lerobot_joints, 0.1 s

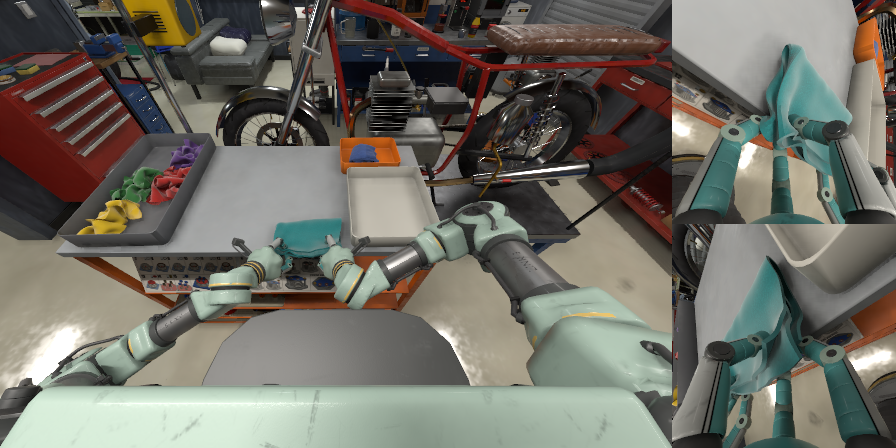R joints 67 16 -116 121 34 -104 -43, 455 20 901, 74 25 -62, -58 -20 -79, 18, tips 0 -27 149, 10 6 147, -10 6 147. L joints 11 41 -45 131 24 -77 -112, 452 159 902, 75 -23 -62, 59 -18 79, 13, tips 0 11 146, 10 -14 148, -10 -12 147. Torso joints 460. Base. Head 0 52. Camera 100 1 1489, 61 0 -79, 0 -100 0
{"right_j1.pos": 66.7, "right_j2.pos": 16.1, "right_j3.pos": -116.0, "right_j4.pos": 120.8, "right_j5.pos": 33.9, "right_j6.pos": -104.1, "right_j7.pos": -43.1, "right_grip.pos": 12, "right_thumb_x.pos": 0.0, "right_thumb_y.pos": -26.6, "right_thumb_z.pos": 148.9, "right_index_x.pos": 10.5, "right_index_y.pos": 6.0, "right_index_z.pos": 146.6, "right_middle_x.pos": -10.4, "right_middle_y.pos": 5.7, "right_middle_z.pos": 146.6, "left_j1.pos": 11.0, "left_j2.pos": 41.4, "left_j3.pos": -45.3, "left_j4.pos": 131.2, "left_j5.pos": 23.6, "left_j6.pos": -77.1, "left_j7.pos": -112.5, "left_grip.pos": 9, "left_thumb_x.pos": 0.0, "left_thumb_y.pos": 11.1, "left_thumb_z.pos": 145.5, "left_index_x.pos": 9.9, "left_index_y.pos": -13.8, "left_index_z.pos": 147.9, "left_middle_x.pos": -9.9, "left_middle_y.pos": -12.1, "left_middle_z.pos": 147.5, "t1.pos": 460.1, "forward.pos": 0.0, "left.pos": 0.0, "turn_left.pos": 0.0, "pan.pos": 0.0, "tilt.pos": 52.0}

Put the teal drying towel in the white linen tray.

{"right_j1.pos": 66.7, "right_j2.pos": 16.1, "right_j3.pos": -116.0, "right_j4.pos": 120.8, "right_j5.pos": 33.9, "right_j6.pos": -104.1, "right_j7.pos": -43.1, "right_grip.pos": 0, "right_thumb_x.pos": 0.0, "right_thumb_y.pos": -5.6, "right_thumb_z.pos": 139.9, "right_index_x.pos": 10.4, "right_index_y.pos": 5.8, "right_index_z.pos": 146.6, "right_middle_x.pos": -10.3, "right_middle_y.pos": 5.5, "right_middle_z.pos": 146.6, "left_j1.pos": 10.9, "left_j2.pos": 41.4, "left_j3.pos": -45.3, "left_j4.pos": 131.2, "left_j5.pos": 23.5, "left_j6.pos": -77.0, "left_j7.pos": -112.5, "left_grip.pos": 0, "left_thumb_x.pos": 0.0, "left_thumb_y.pos": -7.9, "left_thumb_z.pos": 133.5, "left_index_x.pos": 9.9, "left_index_y.pos": -5.5, "left_index_z.pos": 146.9, "left_middle_x.pos": -10.4, "left_middle_y.pos": -5.6, "left_middle_z.pos": 146.8, "t1.pos": 460.1, "forward.pos": 0.1, "left.pos": 0.1, "turn_left.pos": 0.0, "pan.pos": -0.1, "tilt.pos": 52.0}
